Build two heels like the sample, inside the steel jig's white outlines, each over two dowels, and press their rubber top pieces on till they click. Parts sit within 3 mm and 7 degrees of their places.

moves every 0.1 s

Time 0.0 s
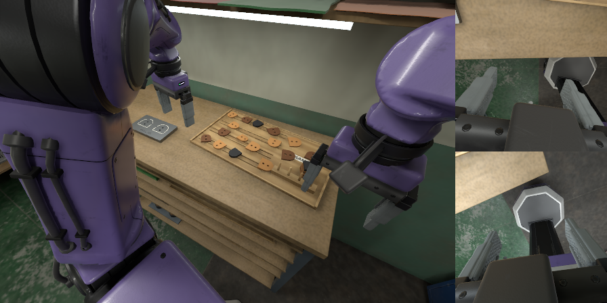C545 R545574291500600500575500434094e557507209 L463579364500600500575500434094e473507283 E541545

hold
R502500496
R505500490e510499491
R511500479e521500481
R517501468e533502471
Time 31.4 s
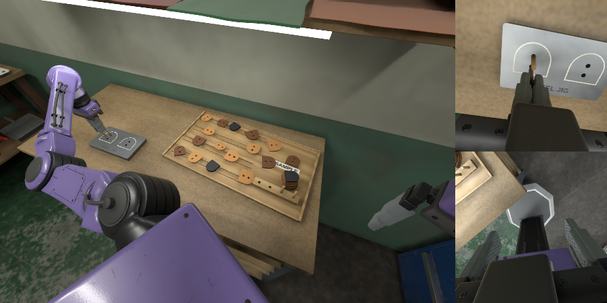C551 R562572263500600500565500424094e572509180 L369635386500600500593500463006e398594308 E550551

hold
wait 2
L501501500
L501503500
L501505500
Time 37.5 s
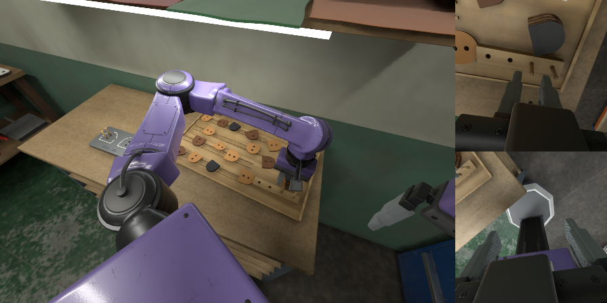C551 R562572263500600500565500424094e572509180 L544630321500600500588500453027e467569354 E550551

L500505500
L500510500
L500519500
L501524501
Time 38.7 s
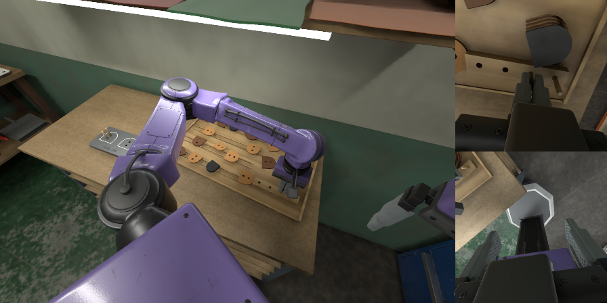C551 R562572263500600500565500424094e572509180 L545639321500600500588500453006e468574354 E550551

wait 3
L500491500
L500480500
L499464500
L498454501e494479499
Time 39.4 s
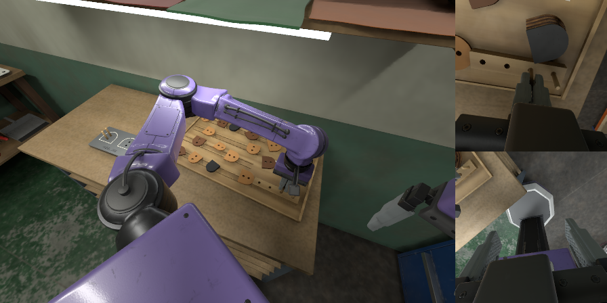C551 R562572263500600500565500424094e572509180 L545634321500600500588500453006e467572354 E550551

L490455503e486482499
L478464508e474488499
L456478516e452497497
L437488524e429505492
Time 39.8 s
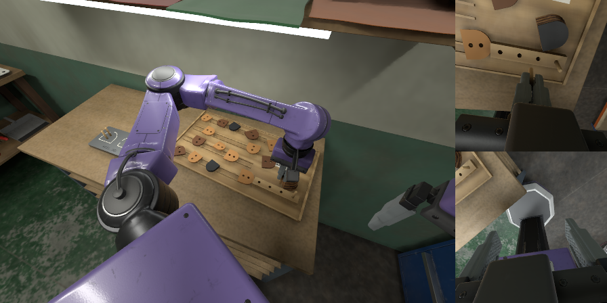C551 R562572263500600500565500424094e572509180 L539621323500600500588500453006e459567354 E550551

L423495530500499500500e412513483
L415498534e404519471
L413499535500498501500
L412500534
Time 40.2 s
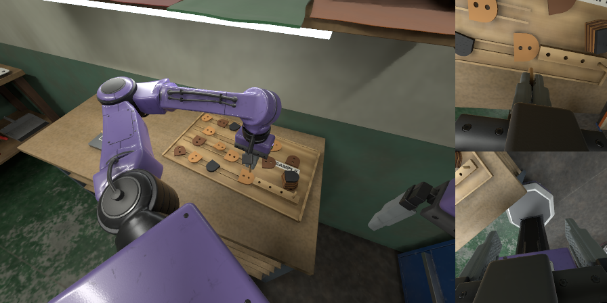C551 R562572263500600500565500424094e573509180 L514620334502600500589498454006e430572346 E550551

L412501534500498502500
L412502533
L412502533500498502500
L413502533
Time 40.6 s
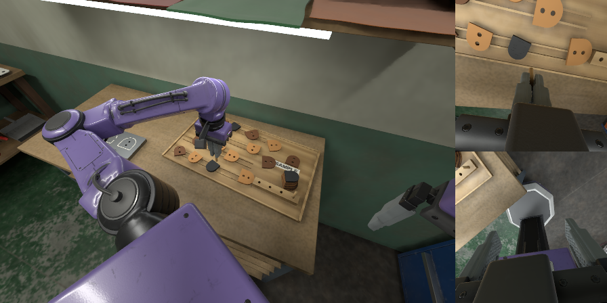C551 R562572263500600500565500424094e572509180 L486620345501600500589499455006e405581325 E550551

L413502533501498502500
L413502533501498502500
L412502534500497502500
L410501535500497501500
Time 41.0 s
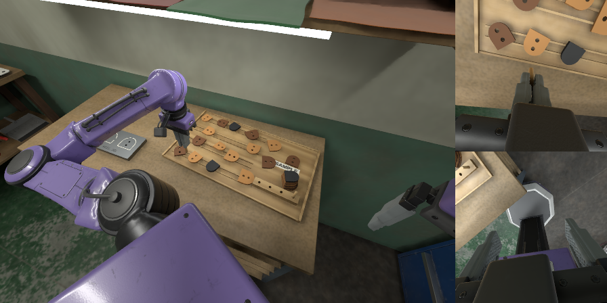C551 R562572263500600500565500424094e572509180 L459620355501600500590499457006e395588305 E550551

L409500537500497501500e495516470
L408499537500497501500e497510479
L409499536e498505488
L411500533500497502500e498498494
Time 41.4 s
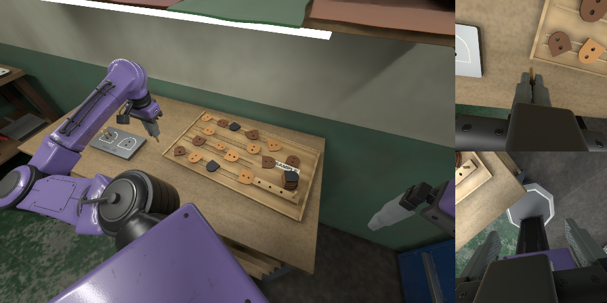C551 R562572263500600500565500424094e572509180 L430620367501600500592499460006e394592296 E550551

L416501530e499498499
L422503528501498502500
L430506525501498501500
L441511522e504504512
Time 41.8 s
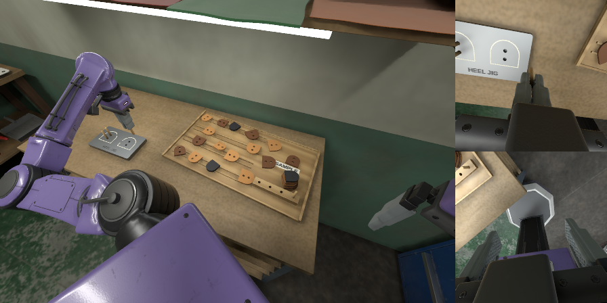C551 R562571263500600500565500424094e572509180 L405620377501600500593499462006e394592298 E550551

L458519516e504507509
L475527510
L488530505
L495529502
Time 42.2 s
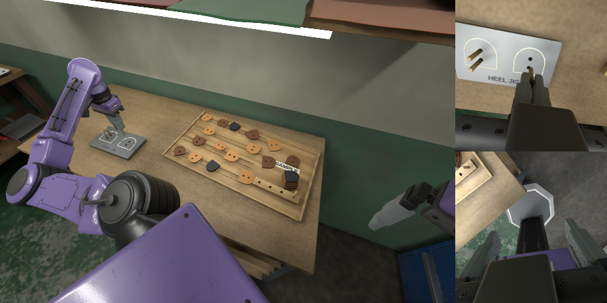C551 R562571263500600500565500424094e572509180 L394628381501600500593499463006e396595300 E550551

L498523501
L500517500
L500510500
hold
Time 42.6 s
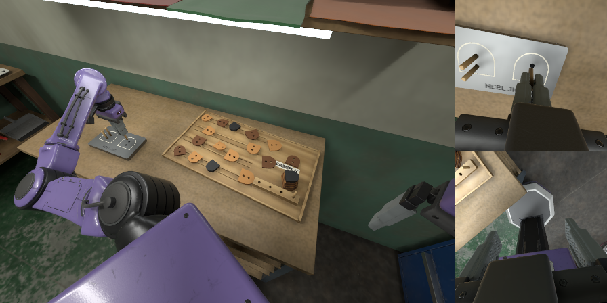C551 R562571263500600500565500424094e572509180 L394634381500600500593500463006e396598299 E550551

hold
hold
L500502500
L501504500
L501506500
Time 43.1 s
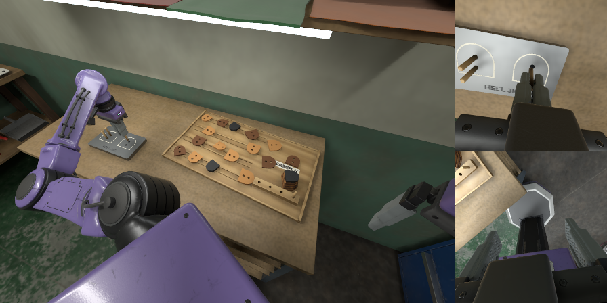C551 R562572263500600500565500424094e572509180 L394635381500600500593500463006e396598299 E550551

L502506500
L501506500
L501506500e502505500
L501506500e502505500
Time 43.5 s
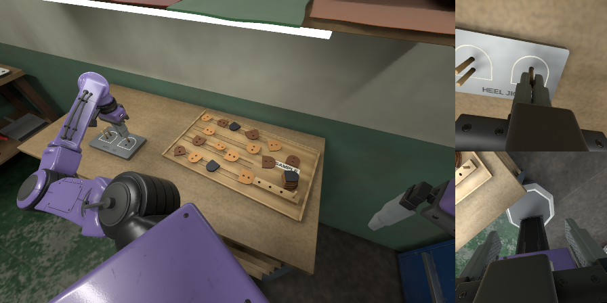C551 R562572263500600500565500424094e572509180 L394637381500600500593500463006e397599299 E550551

L500506500e502505500
Le502505500
L500502500
hold
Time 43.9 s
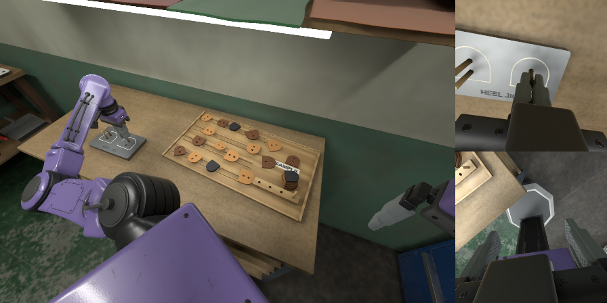C551 R562572263500600500565500424094e572509180 L394639381500600500593500463006e397601299 E550551

hold
L500501500
L500503500
L500504500
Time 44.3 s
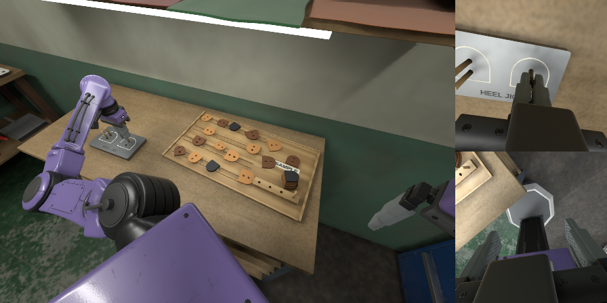C551 R562572263500600500565500424094e572509180 L394639381500600500593500463006e398601299 E550551

L501505499500500500515
hold
hold
L500500500
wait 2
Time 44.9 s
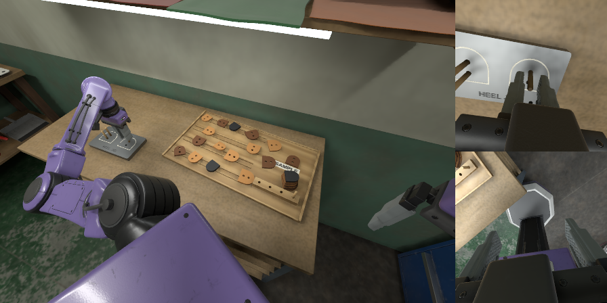C551 R562572263500600500565500424094e572509180 L395640381500600500593500463021e398602299 E550551

L500492500
L501483500
L505474498
L513471496500500500506
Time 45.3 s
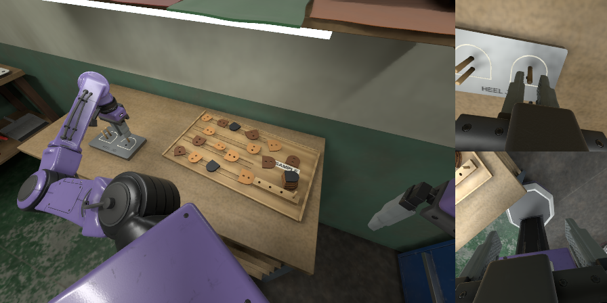C551 R562572263500600500565500424094e572509180 L395635381500600500593500463022e397599299 E550551

L531476488e493485492
L551483481e493488486
L568492473e494491484
L578497469e495491487
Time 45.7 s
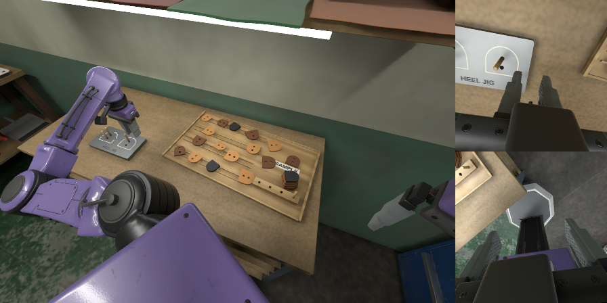C551 R562572263500600500565500424094e572509180 L411630375500600501593501463027e395595296 E550551

L583500466499501500500e495490491
L584500465e496487499
L585500463499502499500e498488506
L584500462
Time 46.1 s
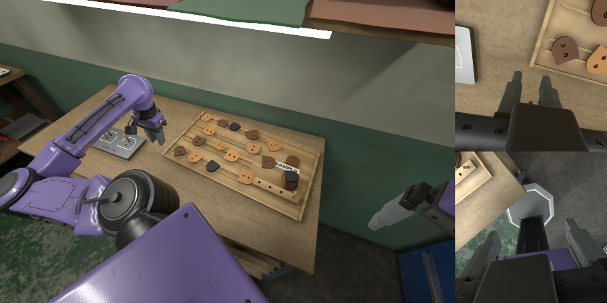C551 R562572263500600500565500424094e572509180 L438630364499600501592501462027e393591294 E550551

L584500463
L583501464499502499500
L583500465e512484546
L584500465500502499500e518485555
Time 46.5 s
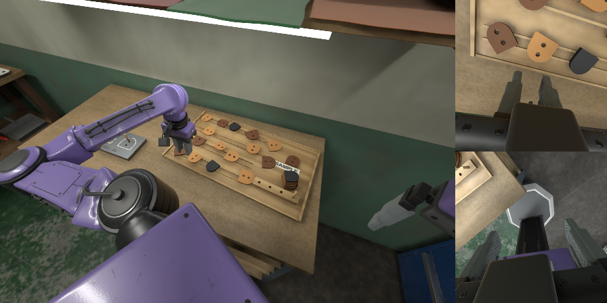C551 R562572263500600500565500424094e572509180 L464630353499600500592501460027e395586304 E550551

L585500465500502499500
L586501465500502499500
L586502466499502499500
L585502467499502499500
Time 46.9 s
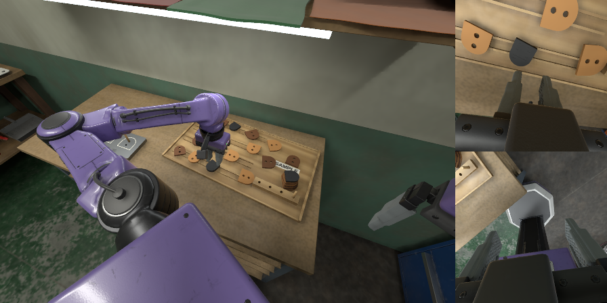C551 R562571263500600500565500424094e572509180 L491630342499600501591501458027e406580326 E550551

L584502467500503499500
L584501466
L584500464500503499500
L585499463
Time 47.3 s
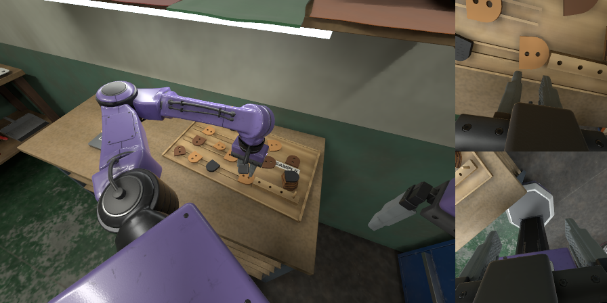C551 R562571263500600500565500424094e572509180 L518630332498600500590502456027e432573347 E550551

L586499464500502498500
L584499465500502498500e598485513
L576500469500502498500e586492504
L564499473e572496497
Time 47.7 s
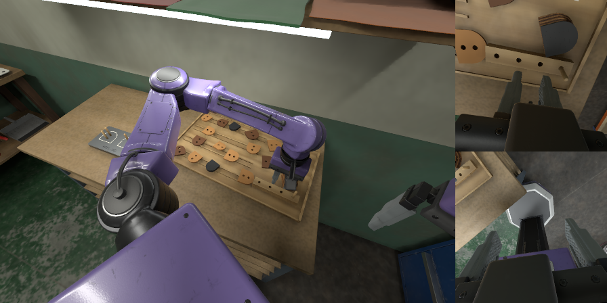C551 R562572263500600500565500424094e572509180 L543630321498600500589502454027e463567354 E550551

L546499480
L529499487
L515500494
L507500498
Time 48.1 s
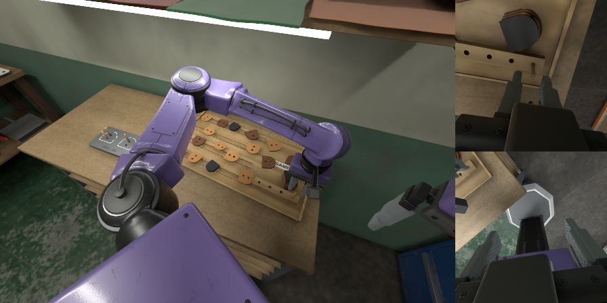C551 R562572263500600500565500424094e572509180 L553630317499600500588501453027e477567352 E550551

hold
hold
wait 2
L500505500500501500500
L500510500
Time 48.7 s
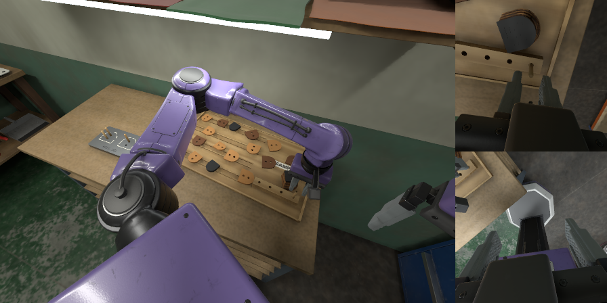C551 R562572263500600500565500424094e572509180 L553631317500600500588500453027e477567352 E550551

L500518500
L500523500
L499521500
L499516500e500510501
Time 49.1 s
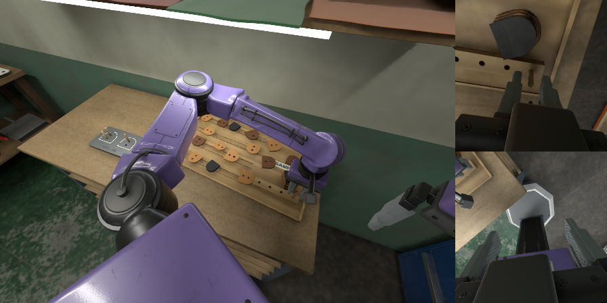C551 R562572263500600500565500424094e572509180 L553637317500600500588500453027e478569352 E550551

hold
hold
L500501500
L500500500500500500472
